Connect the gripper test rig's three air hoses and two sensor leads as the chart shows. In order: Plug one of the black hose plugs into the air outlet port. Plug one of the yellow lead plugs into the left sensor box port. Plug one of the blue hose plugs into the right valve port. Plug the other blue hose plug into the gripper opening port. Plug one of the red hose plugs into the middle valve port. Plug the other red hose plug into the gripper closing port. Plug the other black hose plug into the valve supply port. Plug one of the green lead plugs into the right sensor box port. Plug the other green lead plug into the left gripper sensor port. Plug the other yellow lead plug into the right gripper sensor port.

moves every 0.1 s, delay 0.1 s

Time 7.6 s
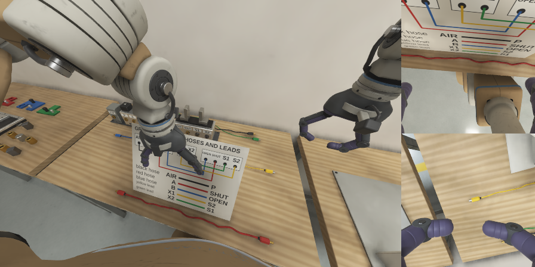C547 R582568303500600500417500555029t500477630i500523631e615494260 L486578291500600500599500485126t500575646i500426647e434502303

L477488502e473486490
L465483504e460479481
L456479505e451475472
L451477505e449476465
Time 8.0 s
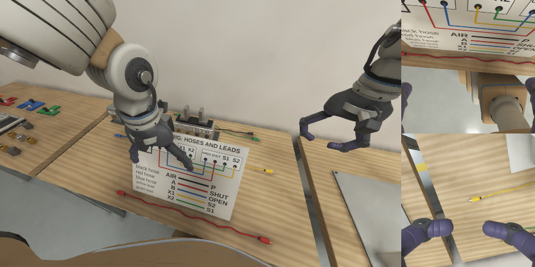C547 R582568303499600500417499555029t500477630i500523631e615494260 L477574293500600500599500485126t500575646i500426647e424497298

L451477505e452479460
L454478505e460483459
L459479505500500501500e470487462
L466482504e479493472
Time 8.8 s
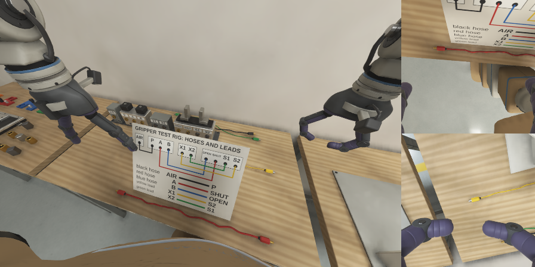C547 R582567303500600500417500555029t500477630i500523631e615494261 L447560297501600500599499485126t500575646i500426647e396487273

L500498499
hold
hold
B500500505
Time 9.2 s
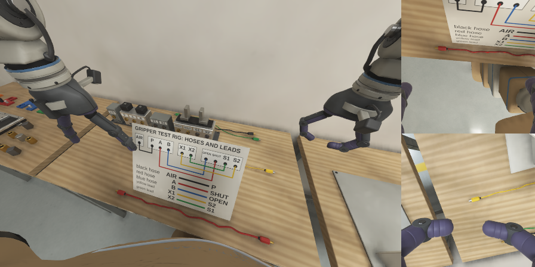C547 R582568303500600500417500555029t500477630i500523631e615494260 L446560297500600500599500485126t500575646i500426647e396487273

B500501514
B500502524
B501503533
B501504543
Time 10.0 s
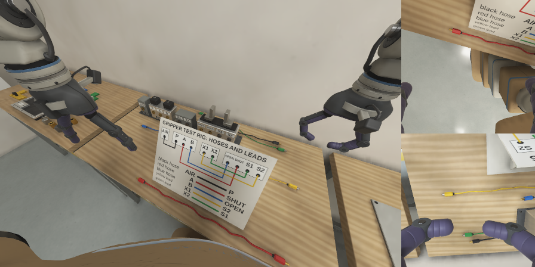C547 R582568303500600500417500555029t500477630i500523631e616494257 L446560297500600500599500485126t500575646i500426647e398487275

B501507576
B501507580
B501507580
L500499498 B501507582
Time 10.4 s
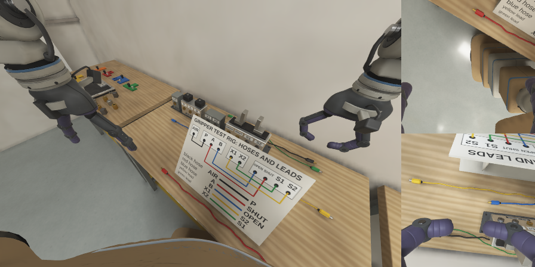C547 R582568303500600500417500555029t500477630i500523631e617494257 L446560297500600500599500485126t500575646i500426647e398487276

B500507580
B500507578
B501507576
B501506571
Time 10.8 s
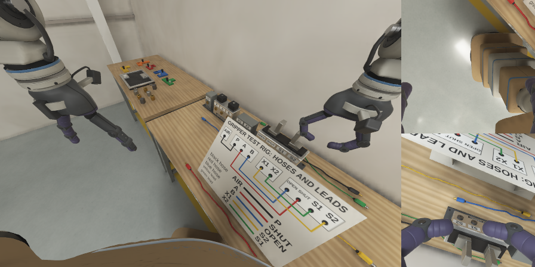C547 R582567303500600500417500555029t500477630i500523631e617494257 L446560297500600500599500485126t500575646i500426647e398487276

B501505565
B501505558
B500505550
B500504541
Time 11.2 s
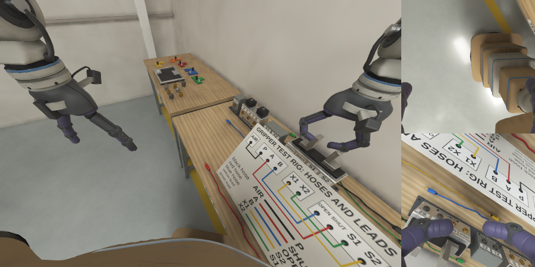C547 R582568303500600500417500555029t500477630i500523631e616494258 L446560297500600500599500485126t500575646i500426647e397487275

B500503532
B500502522
B500501511
hold
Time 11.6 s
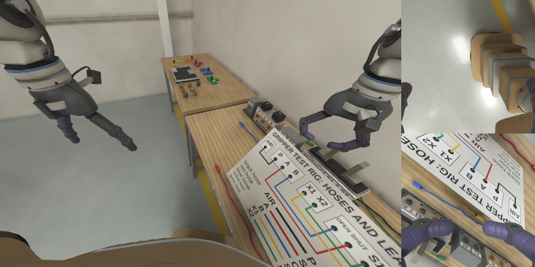C547 R582567303500600500417500555029t500477630i500523631e616494260 L446560297500600500599500485126t500575646i500426647e397487273

hold
hold
hold
hold
R511500498503505501500e509500491
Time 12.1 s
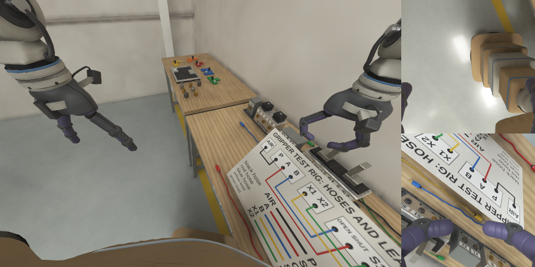C547 R582568303500600500417500555029t500477630i500523631e615494260 L446560297500600500599500485126t500575646i500426647e396487273

R524501497506511501500e518500481
R535506496507518499500e519499476
R542512496507523497500e515498477
R543517496506526494500e513503485
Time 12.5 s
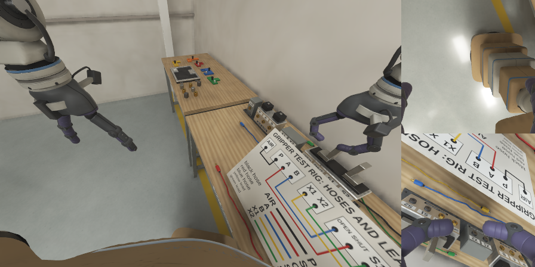C547 R591569303500600506426496567029t500477630i500523631e621494254 L446560297500600500599500485126t500575646i500426647e396487273

R541521496504527492500e510509496
R542525496503528492500e510513501
R543525494502528494500
R545524491499527498500
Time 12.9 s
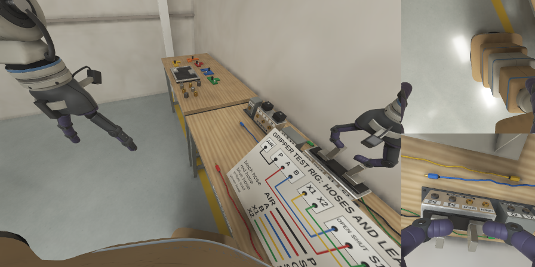C547 R609578302512599511456496590029t500477630i500523631e627497249 L446560297500600500599500485126t500575646i500426647e396487273

R546522488497525504500
R546519486496522509500
R547518484496521512500
R546517483499521511500
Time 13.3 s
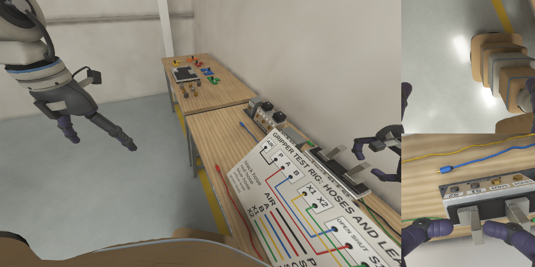C547 R629589298510600502493499600029t500477630i500523631e634506246 L446560297500600500599500485126t500575646i500426647e396487273

R545517482502522508500
R539517482504520504500
R535517483505520502500
R537519481506522501500
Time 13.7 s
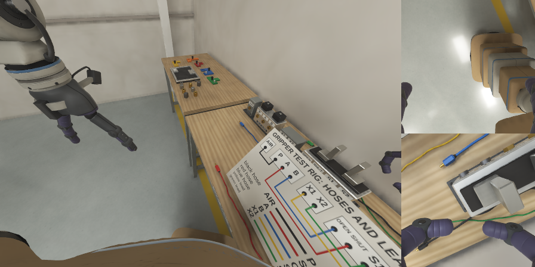C547 R648597291496600502524499597029t500477630i500523631e641516238 L446560297500600500599500485126t500575646i500426647e396487273

R538521477506523501500
R535523472503521503500e509529477
R532524468500520505500
R527524464496517505500
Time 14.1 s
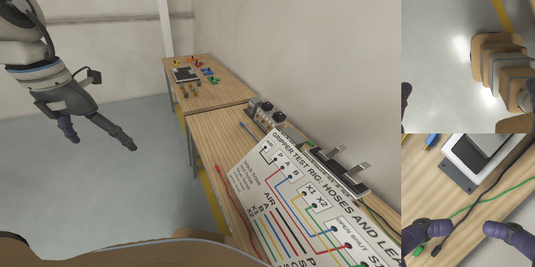C547 R664606282494599510553495584029t500477630i500523631e646527227 L446560297500600500599500485126t500575646i500426647e396487273

R523523462493515505500
R522522460491515504500
R523521459491517502500e499512513
R525521459493520498500e499515502
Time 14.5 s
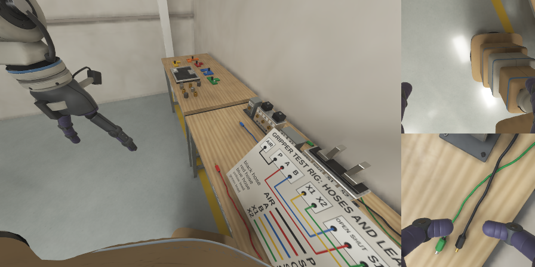C547 R675617266487599504572507569029t500477630i500523631e646532228 L446560297500600500599500485126t500575646i500426647e396487273

R526522461495522494500e501516491
R525523468498521491500
R521525474499518491500
R513523485500511493500
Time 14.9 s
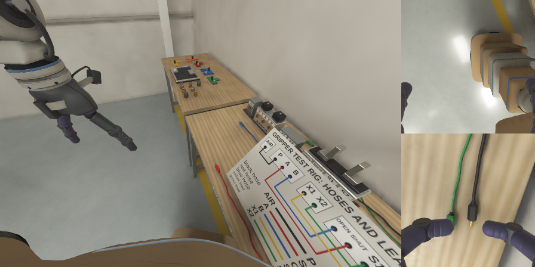C547 R686627250493600499590506543029t500477630i500523631e647538225 L446560297500600500599500485126t500575646i500426647e396487273

R505519494501505496500
R501511498501502498500
hold
hold
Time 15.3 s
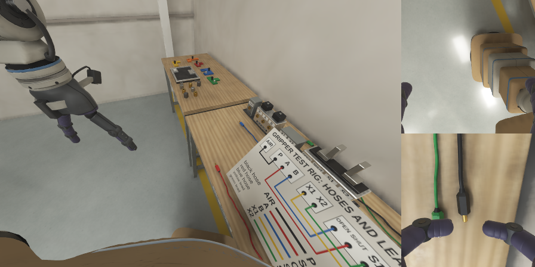C547 R690636246499600500594501533029t500477630i500523631e647541223 L446560297500600500599500485126t500575646i500426647e396487273

hold
hold
R499498500
R499498501
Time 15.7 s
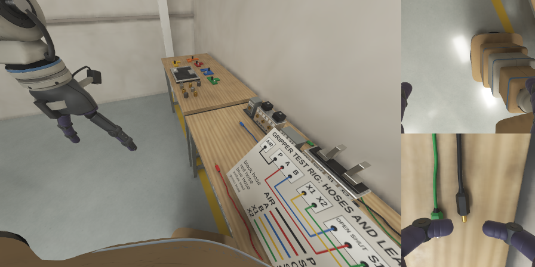C547 R690636246499600500594500533029t500477630i500523631e647541223 L446560297500600500599500485126t500575646i500426647e396487273

hold
hold
hold
R499498505500494499500
R499499509500488499500t500493500i500507500
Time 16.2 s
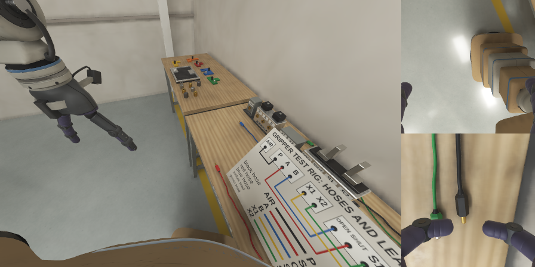C547 R690636247500600500594500533029t500477630i500523631e647541223 L446560297500600500599500485126t500575646i500426647e396487273

R499499507500490500500t500491500i500509500
Ri500508500
hold
R499501499
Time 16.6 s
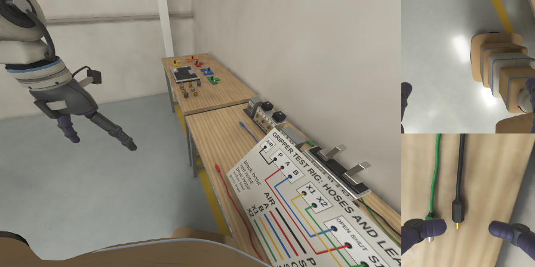C547 R691636249500600500590500544045t500469630i500530631e647541226 L446560297500600500599500485126t500575646i500426647e396487273

R499514499
R499527499
R498525499
R498513499
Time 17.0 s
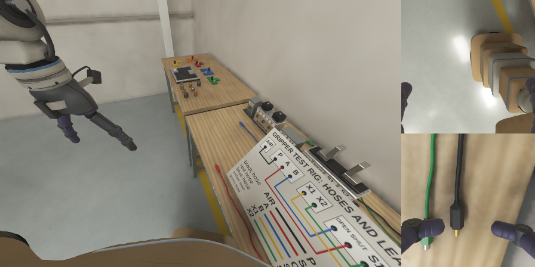C547 R691643249500600500590501544047t500468630i500532631e646545229 L446560297500600500599500485126t500575646i500426647e396487273

hold
hold
hold
Rt500499501i500499500
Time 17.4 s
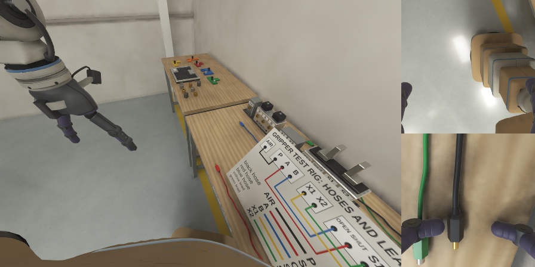C547 R690647249500600500590500544047t500468630i500532631e646547230 L446560297500600500599500485126t500575646i500426647e396487273

Rt500503500i500495498
Rt500502500i500498500
Rt500504499i500494498
R499499499t500503500i500498501
Rt500504499i500497499
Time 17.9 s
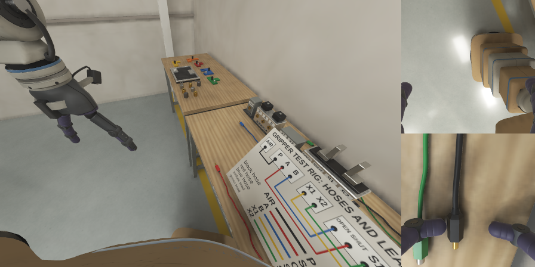C547 R691647249500600500590500544042t500470630i500528630e646547229 L446560297500600500599500485126t500575646i500426647e396487273

R498499500t500501500i500501501
R498499500
Rt500501500i500498500
R499499499t500505498i500492497
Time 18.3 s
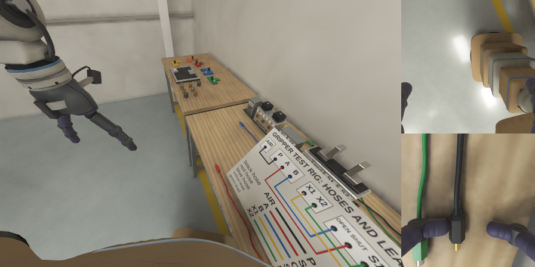C547 R690647249500600500590500544038t500473630i500527630e646547230 L446560297500600500599500485126t500575646i500426647e396487273

Rt500502499i500496499
Rt500506498i500492497
Rt500499502i500503502
Rt500499501i500501501
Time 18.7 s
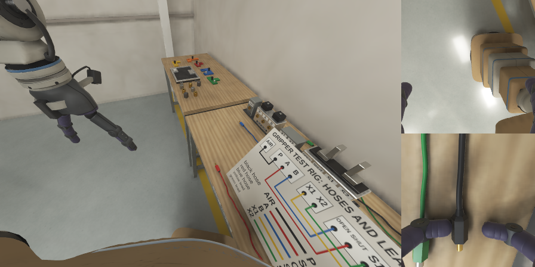C547 R691647249500600500590500544028t500476628i500521628e646547230 L446560297500600500599500485126t500575646i500426647e396487273

Rt500502500i500496500
Rt500501500i500501501
hold
Rt500499501
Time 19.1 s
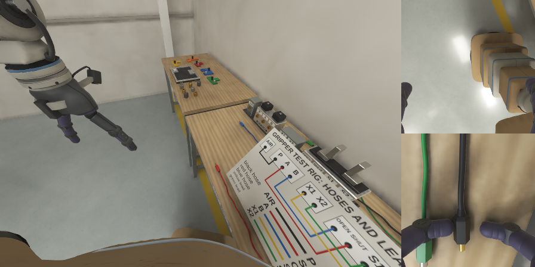C547 R691647249500600500590500544025t500478629i500519629e646547230 L446560297500600500599500485126t500575646i500426647e396487273

hold
hold
hold
hold
R498500499
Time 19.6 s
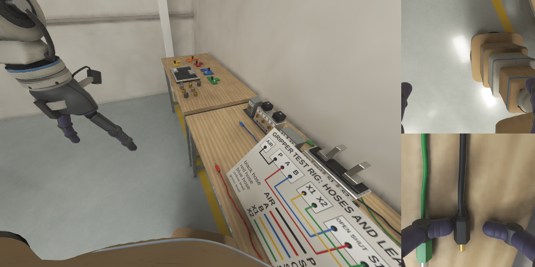C547 R691647249500600500590500544030t500477630i500523630e646547230 L446560297500600500599500485126t500575646i500426647e396487273

R498501499
hold
R499499499t500501500
hold
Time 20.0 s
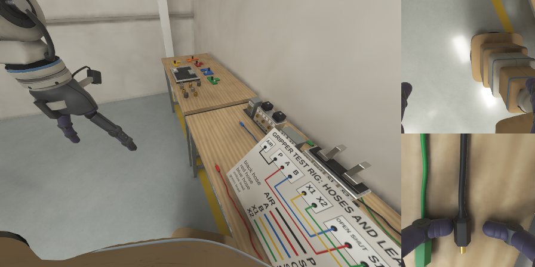C547 R690648249500600500590500544030t500477630i500523630e646548230 L446560297500600500599500485126t500575646i500426647e396487273

hold
hold
R499500500
R499501500
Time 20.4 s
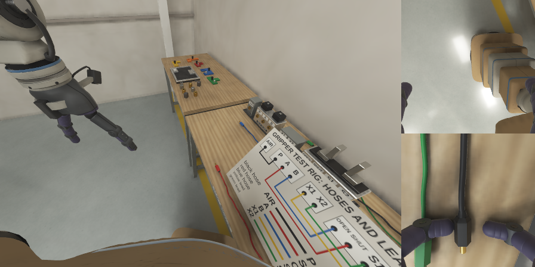C547 R690648249500600500590500544029t500477630i500523630e646548230 L446560297500600500599500485126t500575646i500426647e396487273

hold
Rt500500501i500500501
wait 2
Rt500504501i500496501
Rt500505500
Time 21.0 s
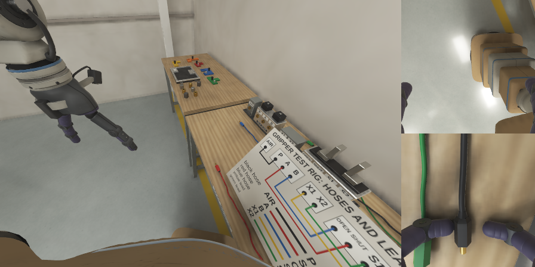C547 R691648250500600500590500544029t500477630i500522630e646548231 L446560297500600500599500485126t500575646i500426647e396487274

R499501499i500495500
Rt500503500i500495500
hold
Rt500503501i500496501
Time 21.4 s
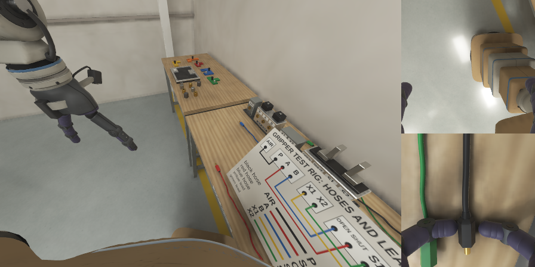C547 R691648250500600500590500544020t500481630i500518630e646548231 L446560297500600500599500485126t500575646i500426647e396487273

Ri500496501
Rt500503500i500496500
Rt500503498i500494497
Rt500511493i500482489
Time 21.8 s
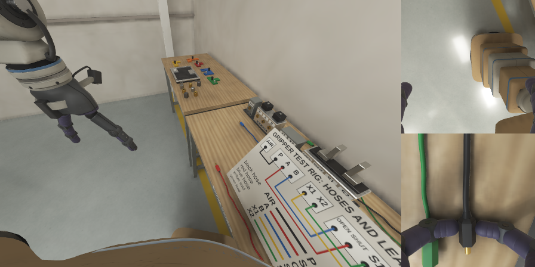C547 R691648250500600500590500544015t500483630i500514631e646548231 L446560297500600500599500485126t500575646i500426647e396487274

Rt500518489i500473481
Rt500519488i500472479
Rt500519488i500474481
Rt500520488i500475483
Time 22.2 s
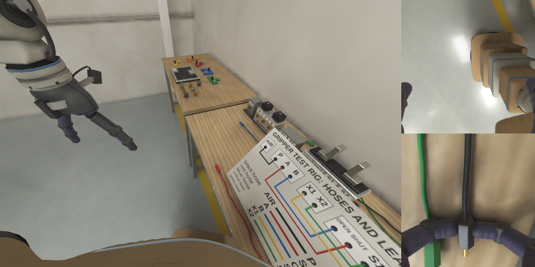C547 R691649249499600500590501544010t500484629i500510627e646548231 L446560297500600500599500485126t500575646i500426647e396487273

hold
Ri500474482
hold
R499494499
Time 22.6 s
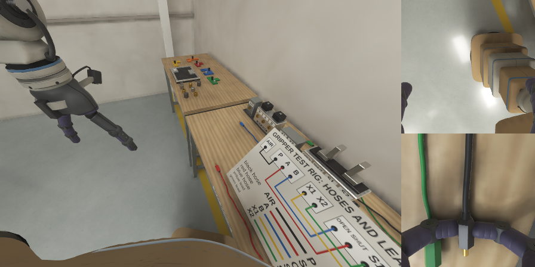C547 R691649249499600500590501544010t500484629i500511628e646548231 L446560297500600500599500485126t500575646i500426647e396487273

R497485498
R494476499500498500500t500521486i500473481
R490470501500495500500
R488470504500489500500
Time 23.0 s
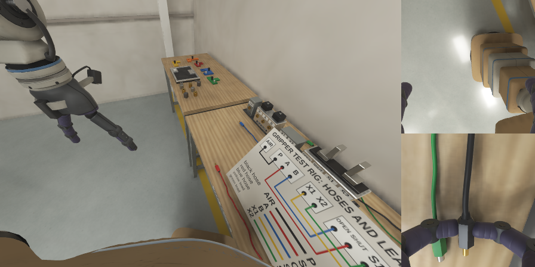C547 R689644249500600500589500545010t500485630i500511628e646544227 L446560297500600500599500485126t500575646i500426647e396487273

R489477506500483500500
R490482508500479500500
R491485509500478500500
R490486509500477500500
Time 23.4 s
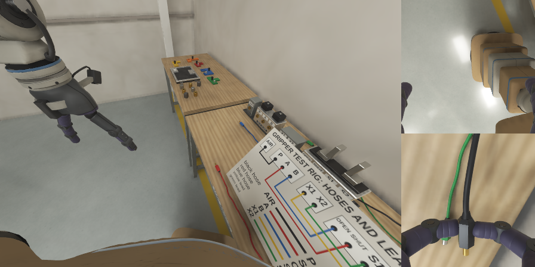C547 R686634252500600501577499564010t500485630i500511628e647540221 L446560297500600500599500485126t500575646i500426647e396487273

R489486510500477501500
R489486510499478501500
R489487510499478500500
R489487511500478500500
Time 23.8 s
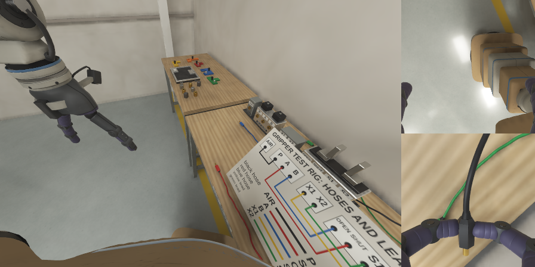C547 R682629257500600500551500586010t500485630i500511628e647539221 L446560297500600500599500485126t500575646i500426647e396487273

R489488510500478500500
R489487511500478500500
R489487510500477500500
R492490508500483500500
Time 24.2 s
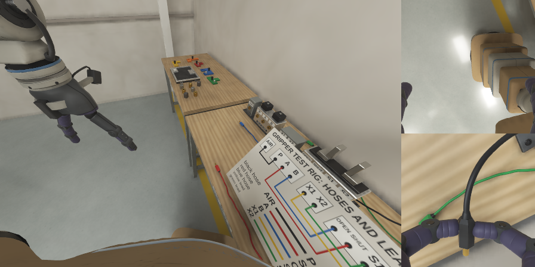C547 R678624261500600500521500598010t500485630i500511628e647538221 L446560297500600500599500485126t500575646i500426647e396487273

R495494503500492500500
R498497500500498501500
hold
hold
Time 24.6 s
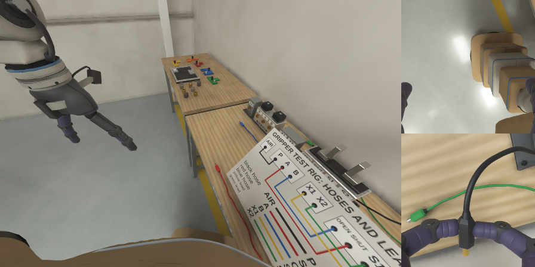C547 R676622264500600500505500600010t500485630i500511628e647537222 L446560297500600500599500485126t500575646i500426647e396487273

hold
hold
hold
R498498498
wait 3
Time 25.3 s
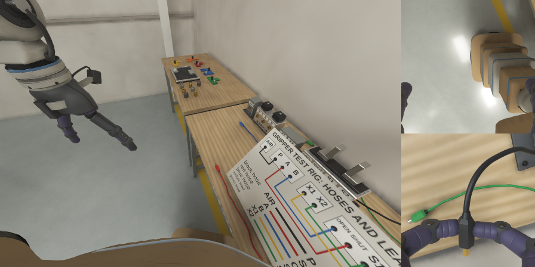C547 R676622263500600500505500600010t500485630i500511628e647537222 L446560297500600500599500485126t500575646i500426647e396487273

hold
R499496499 L499496499e501500505
R499491499e500495501 L499491499e500500510
R498484499e500491500 L499486499e499496512
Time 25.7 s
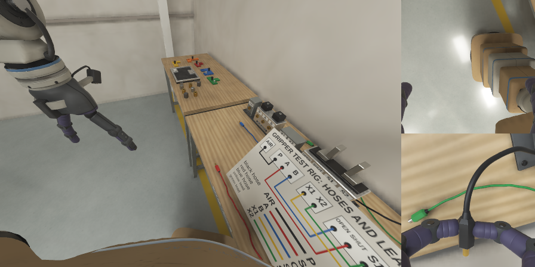C547 R676622263500600500505500600010t500485630i500511628e647537222 L446559297500600500599500485126t500575646i500426647e396487274

R498479499e500486500 L498480499e500489511
R499473499e500481501 L498475499e502481506
R499472499e500480501 L499473499e503478502
R499474499e500481501 L499475498e503478501
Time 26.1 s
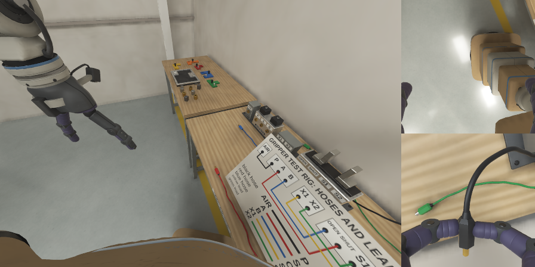C547 R676620264500600500505500600010t500485630i500511628e647540222 L446559298500600500599500485126t500575646i500426647e395491277

R499476499e500480502 L499477498e502478501
R498478499e500480502 L498479499e502479501
R498479500e500481502 L498480500e501479501
R498478500e500481502 L499480499e501479501
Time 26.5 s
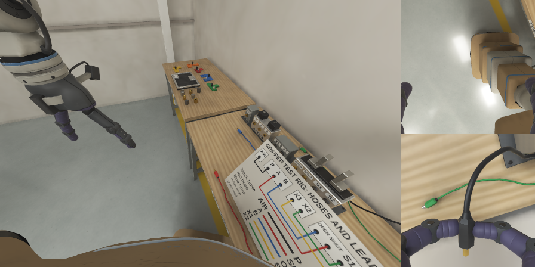C547 R676620264500600500505500600010t500485630i500511628e647540222 L446558298500600500599500485126t500575646i500426647e395491277

R498477499e500479502 L499478498e502479501
R499478499e500481501 L499479498e501480502
R499479499e500481502 L498479499e501480502
R498478499e500480502 L498479499e501479501
